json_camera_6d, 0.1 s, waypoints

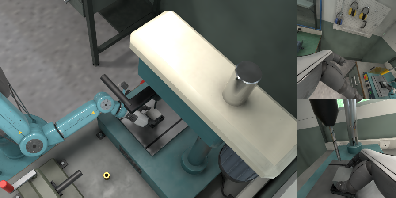R 18 62 1337, 58 -8 81, 59 73 -35, 27, tips 15 17 124, 14 74 125, 6 45 62. L -410 -547 1142, 45 87 20, -59 46 -67, 96, tips 15 12 123, 21 -106 124, 4 -106 125. Camera 1379, 6 -46 -88
{"right": {"position": [0.018, 0.062, 1.337], "rotation": [0.564, -0.679, -0.470, 0.590, 0.730, -0.346], "gripper": 0.027, "thumb": [0.015, 0.017, 0.124], "index": [0.014, 0.074, 0.125], "middle": [0.006, 0.045, 0.062]}, "left": {"position": [-0.410, -0.547, 1.142], "rotation": [0.675, -0.180, -0.716, -0.586, 0.458, -0.668], "gripper": 0.096, "thumb": [0.015, 0.012, 0.123], "index": [0.021, -0.106, 0.124], "middle": [0.004, -0.106, 0.125]}}

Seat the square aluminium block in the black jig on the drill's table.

{"right": {"position": [0.018, 0.065, 1.346], "rotation": [0.569, -0.672, -0.474, 0.579, 0.737, -0.349], "gripper": 0.012, "thumb": [0.017, 0.044, 0.118], "index": [0.018, 0.047, 0.118], "middle": [0.006, 0.045, 0.062]}, "left": {"position": [-0.410, -0.547, 1.142], "rotation": [0.675, -0.181, -0.716, -0.587, 0.457, -0.668], "gripper": 0.096, "thumb": [0.015, 0.012, 0.123], "index": [0.021, -0.106, 0.124], "middle": [0.004, -0.106, 0.125]}}
